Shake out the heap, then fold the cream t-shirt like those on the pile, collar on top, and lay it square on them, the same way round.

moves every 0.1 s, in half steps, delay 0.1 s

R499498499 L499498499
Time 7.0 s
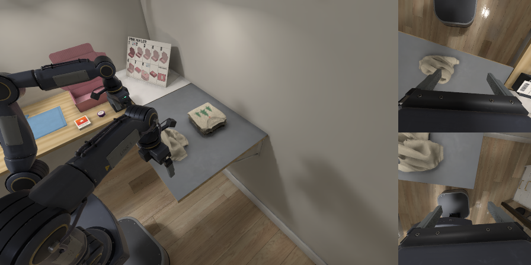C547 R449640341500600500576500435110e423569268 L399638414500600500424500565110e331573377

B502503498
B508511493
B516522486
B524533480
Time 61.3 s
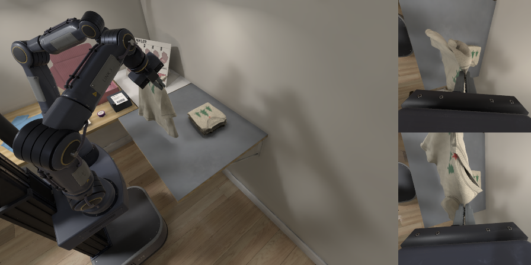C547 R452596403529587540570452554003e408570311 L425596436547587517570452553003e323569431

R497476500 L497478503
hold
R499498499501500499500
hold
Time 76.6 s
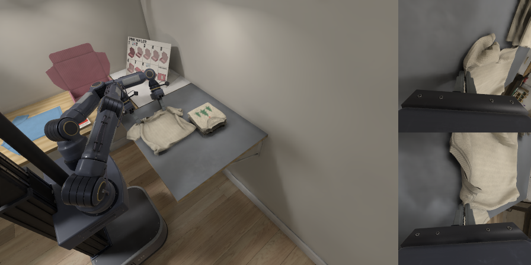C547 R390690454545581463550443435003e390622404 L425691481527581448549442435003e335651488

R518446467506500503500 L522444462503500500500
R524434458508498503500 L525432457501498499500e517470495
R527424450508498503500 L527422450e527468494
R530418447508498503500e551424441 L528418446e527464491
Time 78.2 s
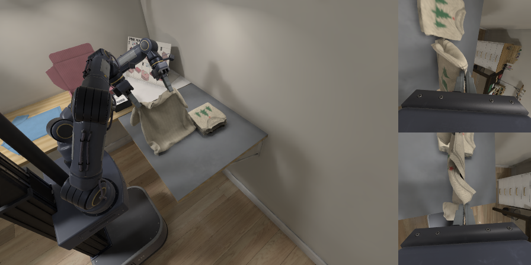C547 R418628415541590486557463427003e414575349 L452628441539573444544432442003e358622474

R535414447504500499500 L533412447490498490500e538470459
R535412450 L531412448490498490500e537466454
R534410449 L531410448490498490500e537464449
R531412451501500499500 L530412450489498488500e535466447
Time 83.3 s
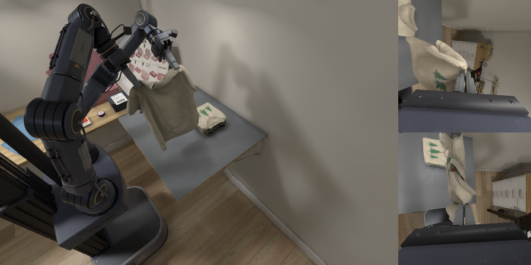C547 R433590394542590490557466425003e404568328 L466590420550557435535418454003e376605449

R513520473 L518520475499500499500
R518526469504500502500 L521524469
R524530464504500502500 L525528465
R526532461503500503500 L526528461
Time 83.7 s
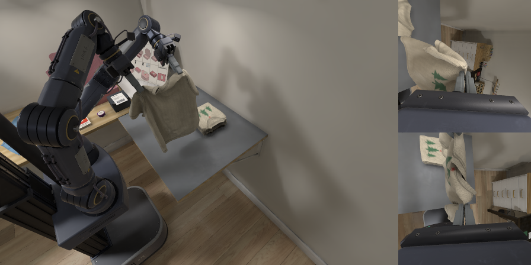C547 R436594390541591491557467425003e404567322 L470594416550557434534418455003e378607449

R528532460504500504500 L528530460499500499500
R526530461 L526534461
R525528465504500502500 L525532465
R523526469 L522526468
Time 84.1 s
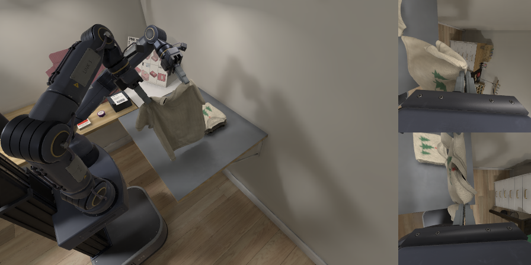C547 R442601382539592494558470424003e402568312 L476601408550556434534417455003e381611448

R516520476503500503500 L516518476
R509512483 L512512483499500499500
R503504492 L503506492
L499500499
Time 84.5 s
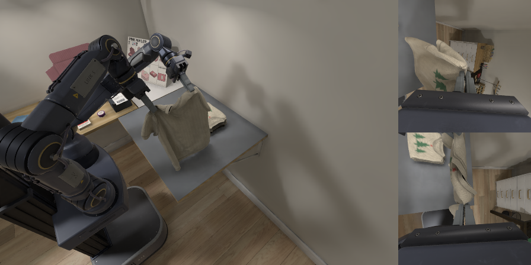C547 R447605377537593495559473424003e400569307 L480606402550556434534417455003e384613446

hold
hold
hold
hold
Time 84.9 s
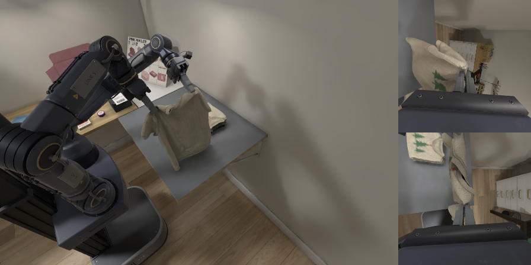C547 R447606376537593495559472424003e400569307 L481606402550556434534417456003e384613446

hold
R496500504 L497496500
hold
R496498501
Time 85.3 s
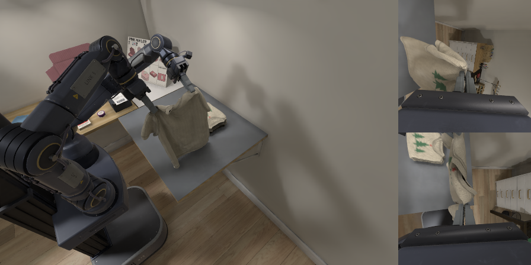C547 R447606377537593495559472424003e400569307 L481606402550556434534417456003e384613446

hold
hold
R496500501 L496500501
R490510510 L488510511503500500500
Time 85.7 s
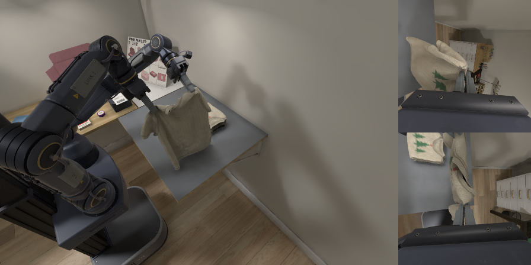C547 R446606377537593495559472424003e400569307 L481606402550556434534417456003e384613446

R482524522499500499500 L482522522504500502500
R472538535497500497500 L474536536506500503500
R464550543496500496500 L465548544507500507500e475526552
R455556548494500497500 L458556551508500509500e470530556
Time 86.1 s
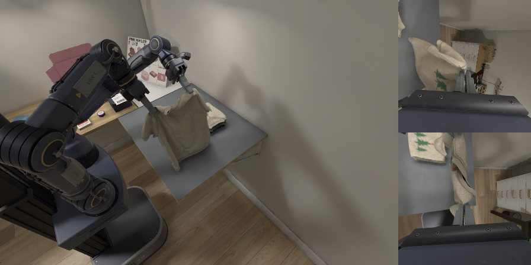C547 R444610381538592494558471424003e401568309 L478610406550558436535419453003e381615451

R452560551496500498500 L456562553511502509500
R458562551496502498500 L456564555511504509500
R459564550494502500500 L456564555510504510500
R460562551494500500500 L458564554510502510500
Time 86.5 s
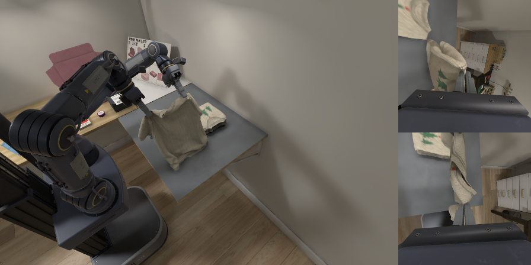C547 R435623391540591490557467425003e404568319 L469623417545566440539424448003e374620463

R459562553494500500500 L458564554511502512500
R459564553496500498500 L459564553510502510500e471526533
R459566553494502497500 L459564550508502509500e468530533
R460566551493502498500 L459566550507500507500e464530534
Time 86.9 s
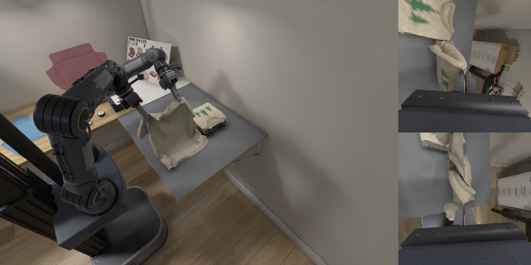C547 R427637402541590486557463426003e407569334 L461637429539573444544431442003e366625471

R458566551492502500500 L459568553507498507500e458530534
R458570551493500498500 L458568554505498509500
R456572550492500497500 L459568553505498509500
R458566548493502498500 L462564547505498509500
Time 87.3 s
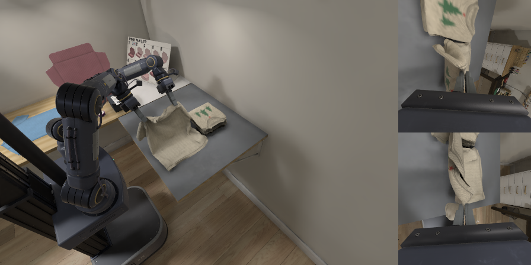C547 R418651413542589480555458428003e406573352 L452651440536577447548436440003e357631478

R459564550493502498500 L462564547507498507500
R459562553493502498500 L459562553506498506500
R457560557493502498500 L456560555504498507500e458530520
R453552561493502498500 L452554560504498507500e457528519
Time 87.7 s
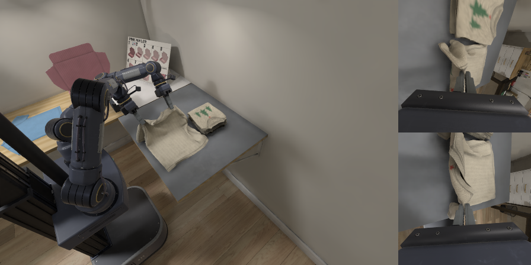C547 R409665424543587474554453430003e402581371 L444665451533580450552441438003e349636483

R449546565493500498500 L447548564506496506500e449524518
R442540572493500498500 L442542572504496504500e444518517
R437538576494502497500 L437538576501496504500e443522515
R439536575493502496500 L441536575501494504500
